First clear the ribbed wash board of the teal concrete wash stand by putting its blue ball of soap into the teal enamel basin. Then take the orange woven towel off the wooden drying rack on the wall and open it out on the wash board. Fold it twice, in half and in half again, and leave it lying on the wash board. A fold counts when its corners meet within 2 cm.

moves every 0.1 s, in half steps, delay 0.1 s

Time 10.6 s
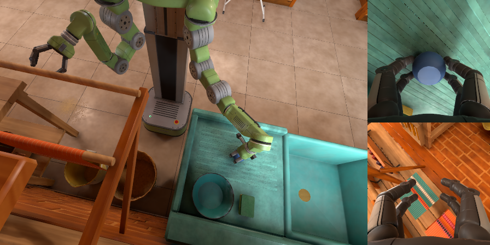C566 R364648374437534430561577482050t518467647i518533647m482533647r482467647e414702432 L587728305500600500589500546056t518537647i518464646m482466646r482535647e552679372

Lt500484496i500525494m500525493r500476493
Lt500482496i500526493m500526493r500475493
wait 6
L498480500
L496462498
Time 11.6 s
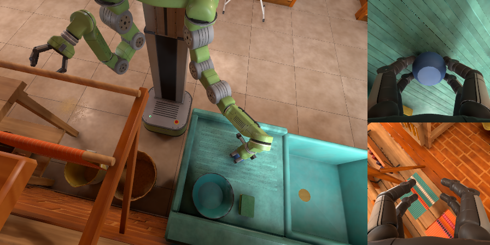C566 R364648374437534430561577482050t518467647i518533647m482533647r482467647e414702432 L587728305500600500589500546052t519535646i518467646m482469646r482533646e552679373

L492438492
L486422488500502500500
L474420476496506500500
L460434464494508498500
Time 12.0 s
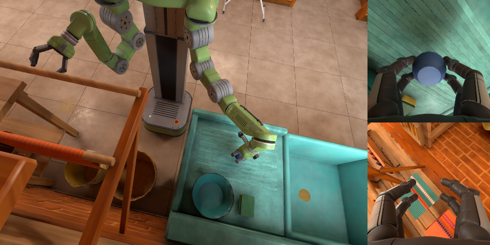C566 R364648374437534430561577482050t518467647i518533647m482533647r482467647e414702432 L586717303500600500589500546052t519535646i518467646m482469646r482533646e552672371

L442458448492512496500
L430476438490516496500
L422486433486520496500
L422486431484520496500e464498472
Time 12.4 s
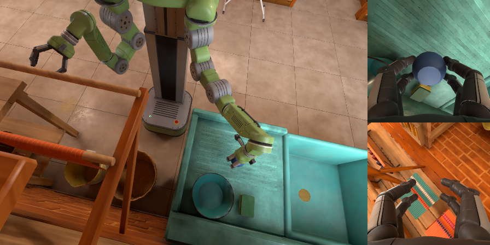C566 R364648374437534430561577482050t518467647i518533647m482533647r482467647e414702432 L575708293502600494593500538052t519535646i518467646m482469646r482533646e548667365

L422488431484520496500
L422488431484518496500
L422490431484518496500
L426494431486518496500
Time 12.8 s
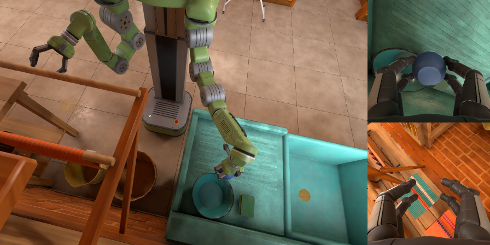C566 R364648374437534430561577482050t518467647i518533647m482533647r482467647e414702432 L559706277503599484597501525052t519535646i518467646m482469646r482533646e540667359

L438510434486516496500
L454532442488512498500
L476556454
L492568466496504500500
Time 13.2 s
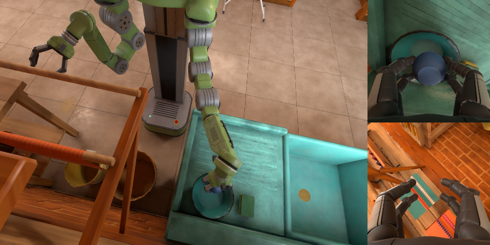C566 R363649374437534430561577482050t518467647i518533647m482533647r482467647e414702432 L546709263503597476599500514052t519535646i518467646m482469646r482533646e534666353

L502568480
L504556490496500500500
L502538498
L502522500
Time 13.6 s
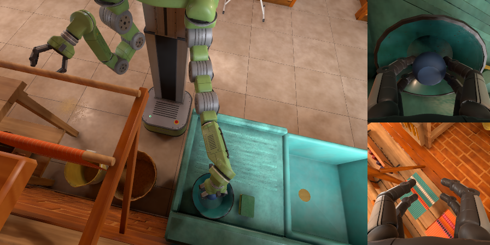C566 R364649374437534430561577482050t518467647i518533647m482533647r482467647e414702432 L545722258503597475599500512052t519535646i518467646m482469646r482533646e533667350

hold
L500500504
L500498504
hold
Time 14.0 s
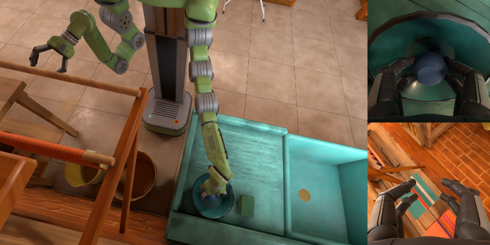C566 R364648374437534430561577482050t518467647i518533647m482533647r482467647e414702432 L545725257503597474599500512052t519535646i518467646m482469646r482533646e533669350

Lt500488498i500519496m500518496r500482497
Lt500496499i500507499m500506499r500494499
Lt500501500i500499500m500499500r500501500
Lt500501500i500499500m500499500r500501500
Lt500501500i500498500m500499500r500501500
Lt500502500i500498500m500498500r500502500
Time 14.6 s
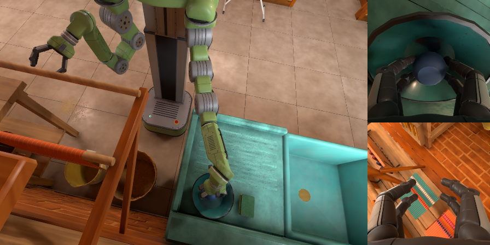C566 R364649374437534430561577482050t518467647i518533647m482533647r482467647e414702432 L545726257503597474599500512056t519537646i518465646m482467646r482535646e533669350

Lt500505500i500494500m500493500r500506500
Lt500512500i500487500m500485500r500512500
Lt499509500i500489500
Lm500492500
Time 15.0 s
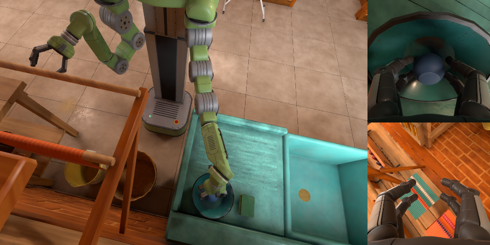C566 R364649374437534430561577482050t518467647i518533647m482533647r482467647e414702432 L545725257503597474599500512068t519543646i518459646m482459646r482541647e533669350

Lm500498500
hold
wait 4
L500500504
hold
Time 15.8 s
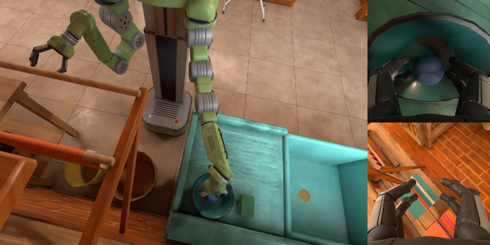C566 R364649374437534430561577482050t518467647i518533647m482533647r482467647e414702432 L545726257503597474599500512080t518548646i518452646m482452646r482548646e533669350

hold
hold
R512500492496502500500t500506500i500494500m500494500r500506500 L498480508t500493500i500506500m500506500r500494500
R528504480494502498500t500511500i500488500m500488500r500512500 L498460514t500488500i500512500m500512500r500489500
R554508460488504496500t500512500i500487500m500487500r500513500 L498430522t500488500i500513500m500512500r500488500
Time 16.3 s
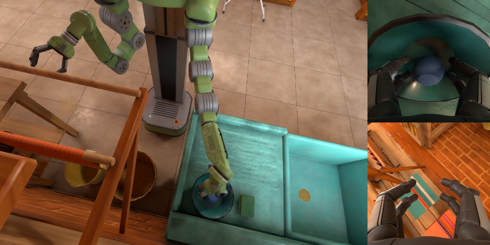C566 R364649373437534430561577481047t518468647i518532647m482532647r482468647e415702432 L545725258503597474599500512077t518547646i518453646m482453646r482547646e533669351

R574512443482506496500t500505499i500492498m500492498r500508498 L500412530498496502500t500488500i500512500m500512500r500488500
R590514433478508496500t500516494i500477491m500477491r500523491 L506410542494484506500t500489500i500512500m500512500r500488500
R594514429478508494500t500502499i500497499m500497499r500503499 L514424554490474510500t500498500i500504500m500504500r500496500
R597514425478508494500t500509497i500488496m500488496r500513496 L520442566486462514500t500493499i500513498m500513498r500488498e510534554
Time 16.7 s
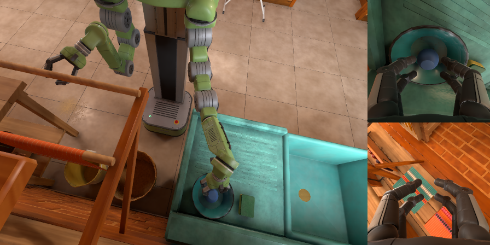C566 R378651362434528430562572470017t518482645i518515644m482515644r482485644e424707429 L545709263503596472599502517046t518531646i518469646m482468647r482532647e534670355

R597516425478506494500t500494503i500509504m500509504r500491504 L527454572482454518500t500497500i500503500m500504500r500496500
R597516425478506494500 L531462576480448520500t500495500i500506499m500506499r500493499
R595514427476506494500 L531464576480448520500t500489498i500514496m500514496r500486496
R593514425476508494500 L529466576480452518500t500500501i500498501m500498501r500502501
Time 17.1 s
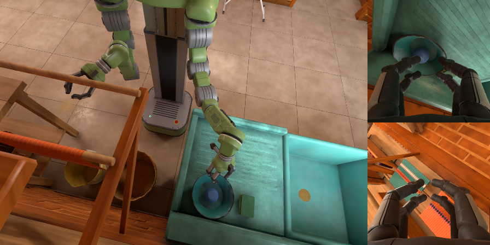C566 R398654346431519431563564455016t518483646i518515645m482515645r482485645e433710424 L551698277502591459588518544034t518526646i518476646m482476646r482524646e536680368

R593516425476506494500 L527468576480460514500
R593514425476506496500 L521474574480478504500
R591514423474504500500 L519482574482500492500
R587512421472502502500 L515492574484524478500m500499500r500501500
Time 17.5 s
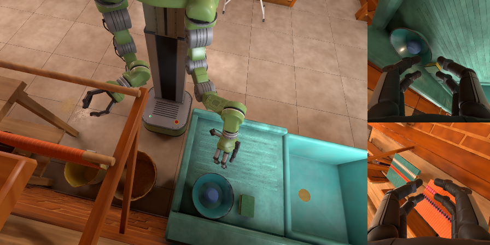C566 R418657330427510432561553442021t518481646i518518646m482518646r482482646e443710417 L556692292506584447571534562033t518525647i518475647m482475647r482525647e537690381

R585510419470502506500 L511498574486538468500
R585508417470502508500 L509500574488544464500
R583508415468500510500 L509498572488546464500
R577506415470500510500 L508500570486544466500
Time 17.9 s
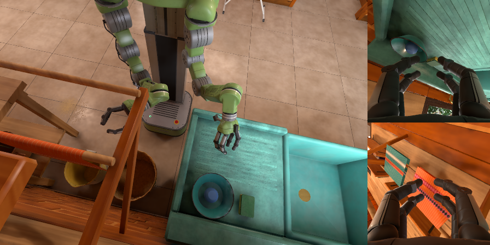C566 R437658313425493435557542430021t518481646i518518646m482518646r482482646e451707408 L559690306508576435588524540035t518525647i518474647m482474647r482526647e535699396

R569502418474500512500 L508500564488542468500
R551494420482498514500 L506500550490532476500
R531484424490498518500 L504500534494522484500
R512476430498498520500 L500500518
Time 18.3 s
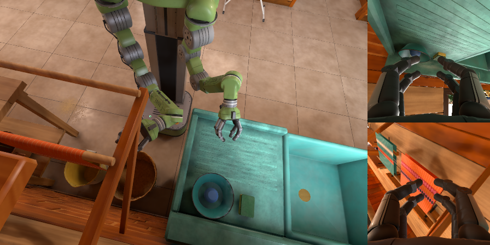C566 R452658295426474438553533422021t518481646i518518646m482518646r482482646e460697396 L561690319504568427599506512035t518525647i518474647m482474647r482526647e534705410

R500474438504500520500 L498498508
R496480452506500516500
R494484470504500510500
R494492486
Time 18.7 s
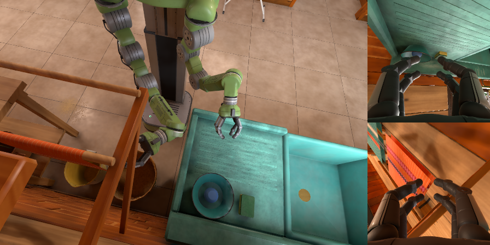C566 R455653282430464439548541422021t518481646i518518646m482518646r482482646e462687387 L561690321503567426600503507035t518525647i518474647m482474647r482526647e533706412

R496494498500498502500
R496498502
hold
hold
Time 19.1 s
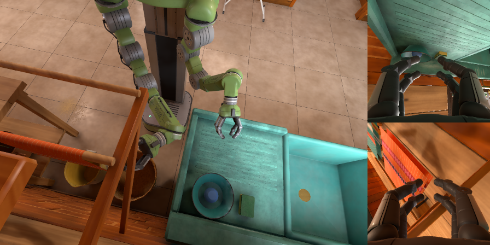C566 R454652280431463438547542423021t518481646i518518646m482518646r482482646e461686386 L561690321503567426600503507035t518525647i518474647m482474647r482526647e533706411

hold
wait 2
R498496504
hold
hold
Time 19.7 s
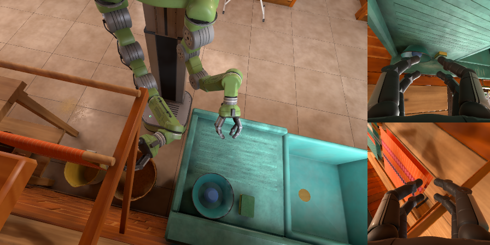C566 R454652280431463438547542423021t518481646i518518646m482518646r482482646e461686386 L561690321503567426600503507035t518525647i518474647m482474647r482526647e533706411

hold
R494496500
R490492498
R486486496
R482480496
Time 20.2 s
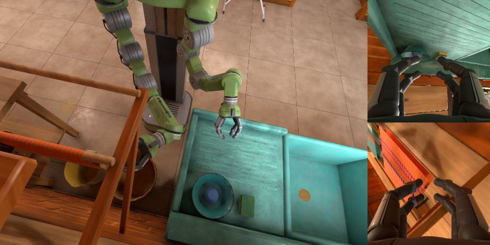C566 R453651279431463438547542423021t518481646i518518646m482518646r482482646e461686386 L561690321503567426600503507035t518525647i518474647m482474647r482526647e533706411

R478480498
R478482502
R484488504
R488492504
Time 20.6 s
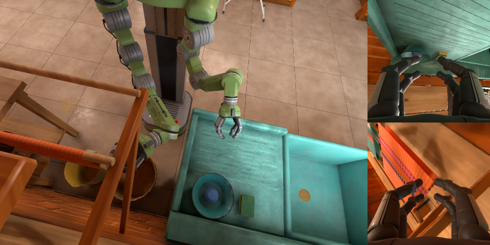C566 R449648278431463438547542423021t518481646i518518646m482518646r482482646e459686385 L561690321503567426600503507035t518525647i518474647m482474647r482526647e533706411

hold
R496496504
hold
hold
Rt500502500i500498500m500498500r500502500
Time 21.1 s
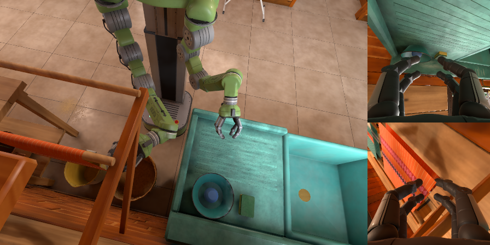C566 R448647278431463438547542423021t518481646i518518646m482518646r482482646e458686385 L561690321503567426600503507035t518525647i518474647m482474647r482526647e533706411

Rt500505500i500496500m500496500r500504500
Ri500496500m500496500r500504500
Rt500505500i500496500m500496500r500504500
Rt500505500i500496500m500496500r500504500
Rt500505500i500496500m500496500r500504500
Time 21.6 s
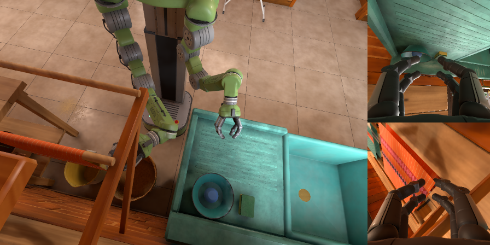C566 R448647278431463438547542423011t518487646i518514646m482514646r482486646e458686385 L561690321503567426600503507035t518525647i518474647m482474647r482526647e533706411

Rt500505500i500496500m500496500r500504500
Rt500505500i500496500m500496500r500504500
Rt500505500i500496500m500496500r500504500
Rt500505500i500495500m500495500r500505500
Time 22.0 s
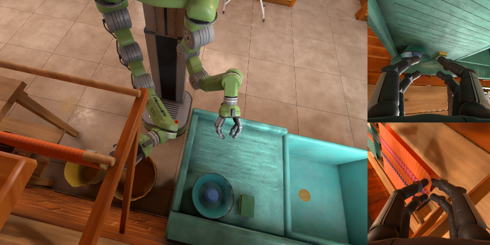C566 R448647278431463438547542423000t518493647i518509646m482509646r482491646e458686385 L561690321503567426600503507035t518525647i518474647m482474647r482526647e533706411

Rt500505500i500495500m500495500r500505500
Rt500506499i500494499m500495500r500505500
Rt500503499i500497499m500494500r500506500
Rt500505498i500495498m500497499r500503499
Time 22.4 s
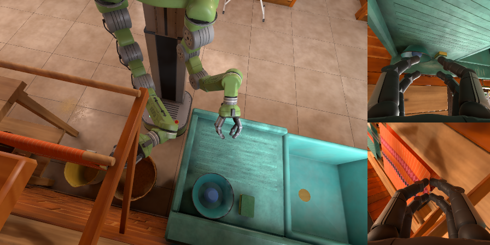C566 R448647278431463438547542423000t518494648i518509648m482506648r482494648e458686385 L561690321503567426600503507035t518525647i518474647m482474647r482526647e533706411

Rt500510496i500488495m500490495r500510495
Rt500514493i500482491m500484491r500516491
Rt500516492i500478490m500481490r500519490
hold
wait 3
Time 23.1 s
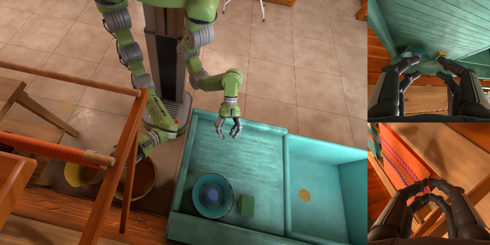C566 R448647278431463438547542423000t518495648i518509648m482505647r482495647e458686385 L561690321503567426600503507035t518525647i518474647m482474647r482526647e533706411

hold
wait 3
R498500516504498498500
R500502532508496496500
R500508556514494496500
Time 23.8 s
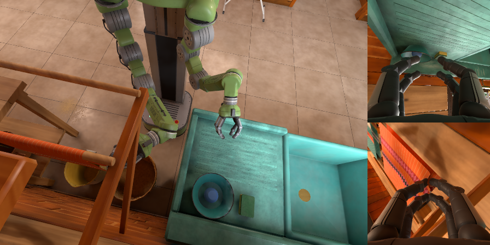C566 R448647279431464437548543423000t518495648i518509648m482505647r482495647e458687386 L561690321503567426600503507035t518525647i518474647m482474647r482526647e533706411

R503510578518490494500
R503512592522488492500
R501514598524486494500
R501520602528482498500
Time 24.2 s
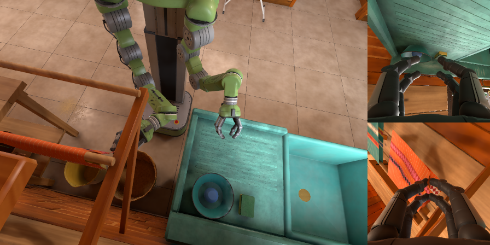C566 R449650293435476428555550433000t518495648i518509648m482505647r482495647e456699398 L561690321503567426600503507035t518525647i518474647m482474647r482526647e533706411

R501526606532480500500
R501528610534476504500
R501532612534474506500
R501532614536472508500
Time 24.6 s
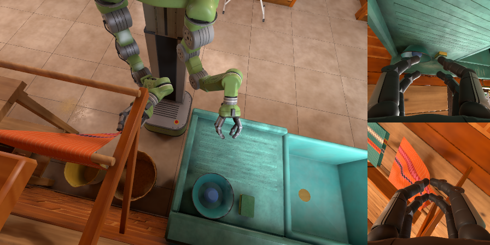C566 R451655314447493416564562455000t518495648i518509648m482505647r482495647e450709416 L561690321503567426600503507035t518525647i518474647m482474647r482526647e533706411

R501530610536472508500
R509518598534472508500
R521502584530472508500
R542472558522472510500
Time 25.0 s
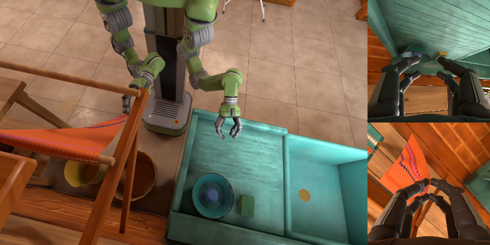C566 R452662336466513407566574486000t519495648i518509648m482505647r482495647e442713432 L561690321503567426600503507035t518525647i518474647m482474647r482526647e533706411

R562446532516470512500i500478489
R576426513512470512500
R582416507508468512500
R582412505506468512500
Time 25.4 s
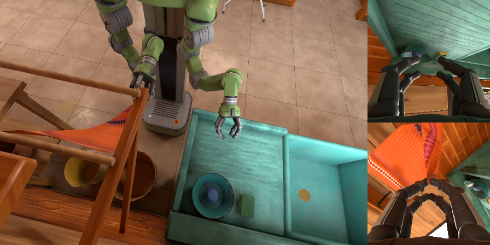C566 R465652344484523404560579509000t519495648i518509648m482505647r482495647e447705430 L561690321503567426600503507035t518525647i518474647m482474647r482526647e533706411

R580412505506466512500
R582412505506466512500
R582412505506466512500
R580412501506468512500
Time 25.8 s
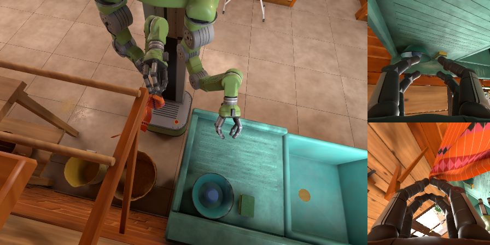C566 R483635344504527404549583526000t519495648i518509648m482505647r482495647e460690422 L561690321503567426600503507035t518525647i518474647m482474647r482526647e533706411

R578412493506468512500
R576414481504470510500
R572416469504474510500
R570418458502476510500
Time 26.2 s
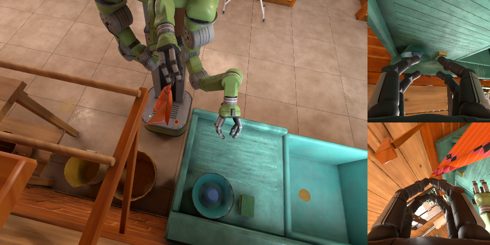C566 R500617343522533408534585539000t519495648i518509648m482505647r482495647e469670415 L561690321503567426600503507035t518525647i518474647m482474647r482526647e533706411

R566420448502476508500
R560424442500480508500
R552430438500482506500
R544440432500484504500
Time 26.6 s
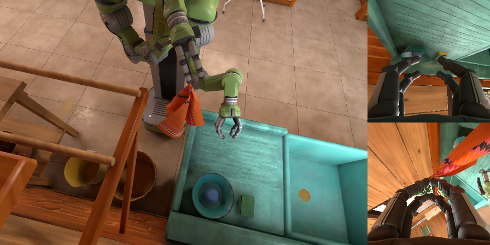C566 R515601332533538414521586546000t519495648i518509648m482505647r482495647e474649405 L561690321503567426600503507035t518525647i518474647m482474647r482526647e533706411

R533450428500488504500
R523462426498490504500
R515468428498492502500
R510474432
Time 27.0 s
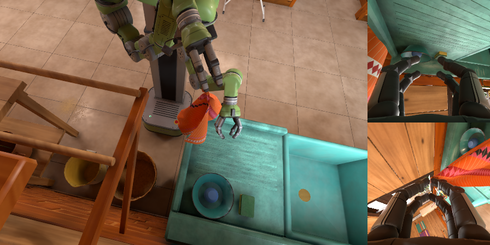C566 R523591317539541417512586549000t519495648i518510648m482505647r482495647e475633396 L561690321503567426600503507035t518525647i518474647m482474647r482526647e533706411

R508478436500496500500
R504486442
R500488446498498500500
R498494452
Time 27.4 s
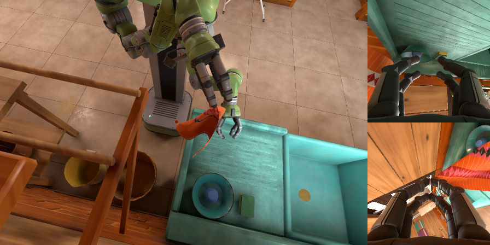C566 R525586304541542419510586550000t519495648i518510648m482505647r482495647e472622390 L561690321503567426600503507035t518525647i518474647m482474647r482526647e533706411

R494496458
R494500466
R494498474
R494500482
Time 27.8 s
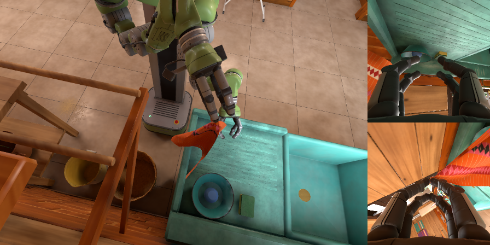C566 R525585295541542419509587549000t519495648i518510648m482505647r482495647e470617387 L561690321503567426600503507035t518525647i518474647m482474647r482526647e533706411

R494498490500500500500
R496498496
R498498500
hold
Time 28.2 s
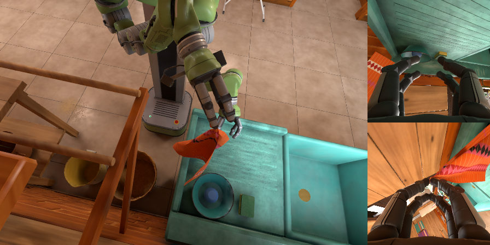C566 R524585291541542419509586549000t519495648i518510648m482505647r482495647e469615386 L561690321503567426600503507035t518525647i518474647m482474647r482526647e533706411

R498498502
hold
hold
hold
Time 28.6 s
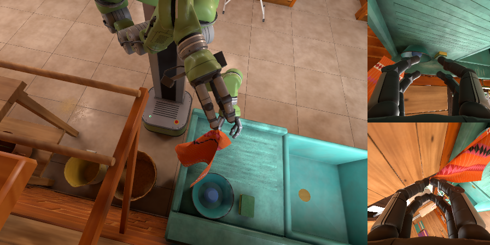C566 R524585291541542419509586549000t519495648i518510648m482505647r482495647e469615386 L561690321503567426600503507035t518525647i518474647m482474647r482526647e533706411

hold
hold
hold
hold
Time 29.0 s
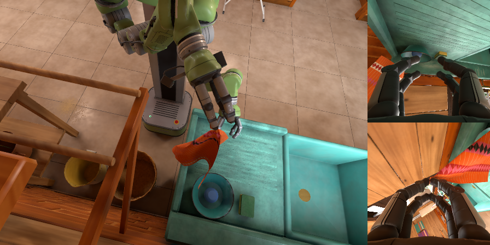C566 R524585291541542419509586549000t519495648i518510648m482505647r482495647e469615386 L561690321503567426600503507035t518525647i518474647m482474647r482526647e533706411

hold
hold
hold
hold
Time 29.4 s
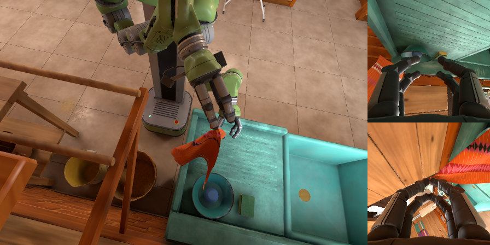C566 R524585291541542419509586549000t519495648i518510648m482505647r482495647e469615386 L561690321503567426600503507035t518525647i518474647m482474647r482526647e533706411

hold
hold
hold
hold
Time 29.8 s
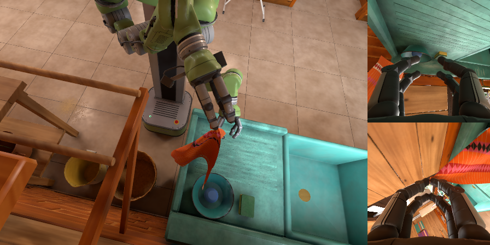C566 R524585291541542419509586549000t519495648i518510648m482505647r482495647e469615386 L561690321503567426600503507035t518525647i518474647m482474647r482526647e533706411

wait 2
R494500508504500502500
R492500514506498504500
R488500524510498508500
R486502530514496512500
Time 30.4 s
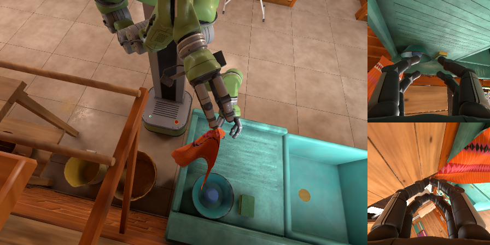C566 R524586292541544420508585551000t519495648i518510648m482505647r482495647e469614386 L561690321503567426600503507035t518525647i518474647m482474647r482526647e533706411

R482502538520494516500
R478504544522492520500
R474504548524488522500
R474506550522486526500e482442518
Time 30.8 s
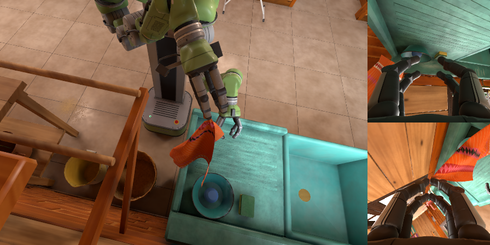C566 R521587299538558428497579562000t519495648i518510648m482505647r482495647e467605389 L561690321503567426600503507035t518525647i518474647m482474647r482526647e533706411

R476506546518484526500
R480508540512480526500
R482508532506476526500
R484506526500474526500
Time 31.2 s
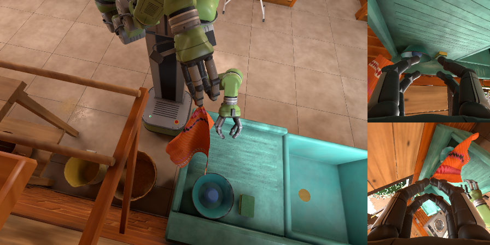C566 R517589308534573441476568569000t519495648i518510648m482505647r482495647e464595393 L561690321503567426600503507035t518525647i518474647m482474647r482526647e533705412

R488504520494472526500
R490504518490468526500
R492504516488466524500
R492504514488468524500
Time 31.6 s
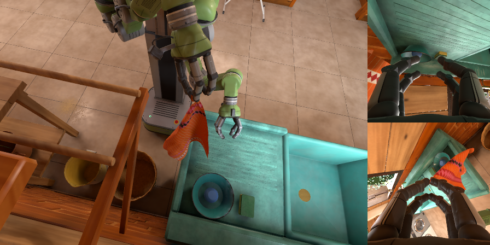C566 R514590312531577445450563560000t519496648i518510648m482505647r482495647e462591396 L561690321503567426600503507035t518525647i518474647m482474647r482526647e533705412

R492506510488468524500
R492504508488468524500
R492504504486468522500
R494500502484468522500
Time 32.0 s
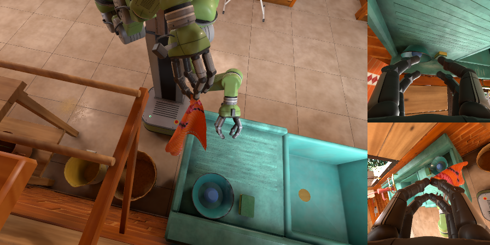C566 R513592313531578446427556540000t519496648i518510648m482505647r482495647e462593397 L561690321503567426600503507035t518525647i518474647m482474647r482526647e533705412

R496502500484468522500
R498500496482468522500
R498502492480468520500
R496500492480468520500
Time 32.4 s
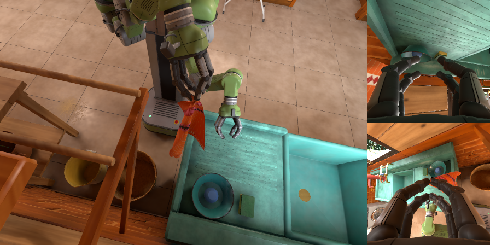C566 R513592313531577444413546515000t519496648i518510648m482505647r482495647e461595396 L561690321503567426600503507035t518525647i518474647m482474647r482526647e533705412

R496500490480470520500
R500498488478470520500
R504500484476472518500
R504498480474474518500
